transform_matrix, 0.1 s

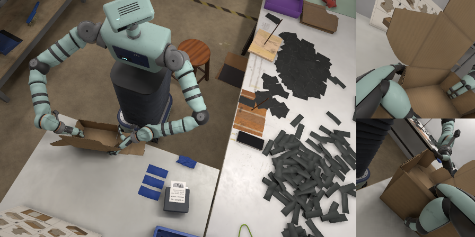R 543 -168 773, 0 3 -100, -16 99 3, 16, tips 13 27 103, 17 55 104, 4 56 104. L 515 29 817, -10 -95 -30, -97 3 23, 81, tips 13 31 89, 18 -110 90, 4 -111 91. Base. Camera 819 379 1992, -42 -4 -91, -30 95 10
right matrix: -0.988 -0.155 -0.002 0.543 -0.155 0.987 0.028 -0.168 -0.003 0.028 -1.000 0.773; gripper: 0.016; thumb: 0.013 0.027 0.103; index: 0.017 0.055 0.104; middle: 0.004 0.056 0.104
left matrix: 0.205 -0.973 -0.103 0.515 -0.316 0.033 -0.948 0.029 0.926 0.226 -0.301 0.817; gripper: 0.081; thumb: 0.013 0.031 0.089; index: 0.018 -0.110 0.090; middle: 0.004 -0.111 0.091
base: 0.000 0.000 0.000

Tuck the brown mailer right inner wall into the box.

right matrix: -0.988 -0.155 -0.002 0.542 -0.155 0.988 0.028 -0.167 -0.003 0.028 -1.000 0.772; gripper: 0.002; thumb: 0.012 0.029 0.103; index: 0.017 0.054 0.104; middle: 0.004 0.055 0.104
left matrix: 0.204 -0.973 -0.103 0.515 -0.316 0.034 -0.948 0.030 0.926 0.226 -0.301 0.817; gripper: 0.080; index: 0.017 -0.111 0.090
